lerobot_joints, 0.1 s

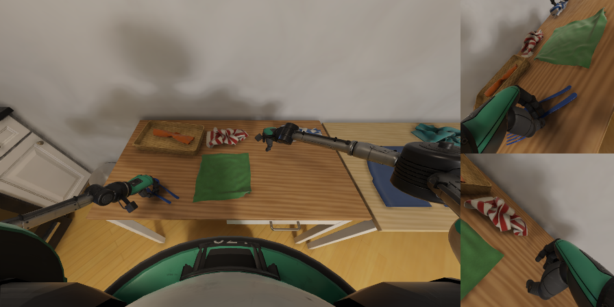R joints 61 38 -92 74 35 -35 57, 584 -178 923, 6 1 -100, 99 14 7, 26, tips 15 18 124, 15 75 126, 7 44 74, -10 40 66, -22 39 60. L joints 3 72 -48 97 65 -12 -6, 360 340 856, 3 -2 -100, -88 47 -4, 2, tips 15 -35 125, 24 -53 125, 5 -52 126, -10 -43 56, -22 -42 51. Torso joints 449. Base. Head 0 52. Camera 76 0 1502, 62 0 -79, 0 -100 0
{"right_j1.pos": 61.5, "right_j2.pos": 38.3, "right_j3.pos": -91.9, "right_j4.pos": 74.5, "right_j5.pos": 35.4, "right_j6.pos": -35.3, "right_j7.pos": 57.1, "right_grip.pos": 27, "right_thumb_x.pos": 15.3, "right_thumb_y.pos": 18.2, "right_thumb_z.pos": 124.1, "right_index_x.pos": 15.3, "right_index_y.pos": 75.4, "right_index_z.pos": 125.6, "right_middle_x.pos": 6.6, "right_middle_y.pos": 43.6, "right_middle_z.pos": 74.1, "right_ring_x.pos": -10.2, "right_ring_y.pos": 39.8, "right_ring_z.pos": 66.2, "right_little_x.pos": -21.6, "right_little_y.pos": 39.2, "right_little_z.pos": 60.0, "left_j1.pos": 2.9, "left_j2.pos": 71.7, "left_j3.pos": -47.6, "left_j4.pos": 97.0, "left_j5.pos": 65.3, "left_j6.pos": -12.3, "left_j7.pos": -6.5, "left_grip.pos": 2, "left_thumb_x.pos": 15.1, "left_thumb_y.pos": -35.0, "left_thumb_z.pos": 124.8, "left_index_x.pos": 23.8, "left_index_y.pos": -52.7, "left_index_z.pos": 124.9, "left_middle_x.pos": 5.4, "left_middle_y.pos": -51.8, "left_middle_z.pos": 125.6, "left_ring_x.pos": -10.1, "left_ring_y.pos": -43.1, "left_ring_z.pos": 55.9, "left_little_x.pos": -22.0, "left_little_y.pos": -41.9, "left_little_z.pos": 50.7, "t1.pos": 449.2, "forward.pos": 0.0, "left.pos": 0.0, "turn_left.pos": 0.0, "pan.pos": -0.1, "tilt.pos": 51.9}

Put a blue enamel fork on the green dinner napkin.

{"right_j1.pos": 61.5, "right_j2.pos": 38.3, "right_j3.pos": -91.9, "right_j4.pos": 74.5, "right_j5.pos": 35.4, "right_j6.pos": -35.2, "right_j7.pos": 57.1, "right_grip.pos": 27, "right_thumb_x.pos": 15.3, "right_thumb_y.pos": 18.3, "right_thumb_z.pos": 124.2, "right_index_x.pos": 15.5, "right_index_y.pos": 75.5, "right_index_z.pos": 124.9, "right_middle_x.pos": 6.6, "right_middle_y.pos": 43.3, "right_middle_z.pos": 73.5, "right_ring_x.pos": -10.2, "right_ring_y.pos": 39.8, "right_ring_z.pos": 66.3, "right_little_x.pos": -21.4, "right_little_y.pos": 39.2, "right_little_z.pos": 59.3, "left_j1.pos": 1.7, "left_j2.pos": 71.9, "left_j3.pos": -45.2, "left_j4.pos": 99.1, "left_j5.pos": 61.2, "left_j6.pos": -14.2, "left_j7.pos": -2.2, "left_grip.pos": 0, "left_thumb_x.pos": 16.1, "left_thumb_y.pos": -51.0, "left_thumb_z.pos": 119.5, "left_index_x.pos": 22.3, "left_index_y.pos": -46.4, "left_index_z.pos": 122.3, "left_middle_x.pos": 5.5, "left_middle_y.pos": -44.3, "left_middle_z.pos": 122.0, "left_ring_x.pos": -10.4, "left_ring_y.pos": -42.5, "left_ring_z.pos": 56.1, "left_little_x.pos": -21.7, "left_little_y.pos": -41.9, "left_little_z.pos": 50.7, "t1.pos": 449.2, "forward.pos": 0.0, "left.pos": 0.0, "turn_left.pos": 0.0, "pan.pos": 0.0, "tilt.pos": 51.9}
